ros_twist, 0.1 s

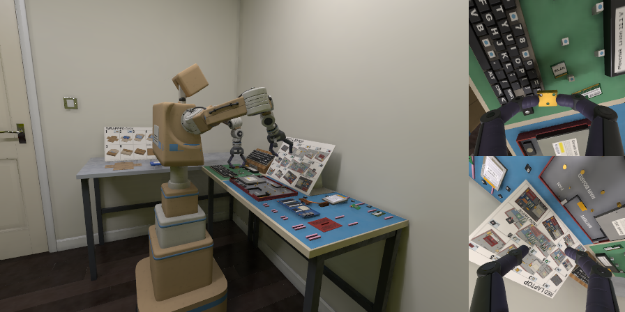R 490 -316 211, 62 16 -77, -60 74 -32, 59, tips 0 -38 146, 0 38 147. L 400 41 48, 3 -2 -100, 97 -23 3, 24, tips 0 22 130, 0 -19 131. Base. Camera -257 -1209 400, 44 88 -19, 89 -45 4

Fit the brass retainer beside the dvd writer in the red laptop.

right_twist: {linear: {x: 0.003, y: -0.008, z: -0.004}, angular: {x: 0.00, y: 0.00, z: 0.00}}
right_gripper: {position: 0.060}
right_thumb: {thumb_x: 0.000, thumb_y: 0.000, thumb_z: 0.000}
right_index: {index_x: 0.000, index_y: 0.000, index_z: 0.000}
left_twist: {linear: {x: 0.002, y: -0.007, z: -0.001}, angular: {x: 0.00, y: 0.00, z: 0.00}}
left_gripper: {position: 0.009}
left_thumb: {thumb_x: 0.000, thumb_y: 0.000, thumb_z: 0.000}
left_index: {index_x: 0.000, index_y: 0.000, index_z: 0.000}
cmd_vel: {linear: {x: -0.009, y: -0.155}, angular: {z: 0.11}}
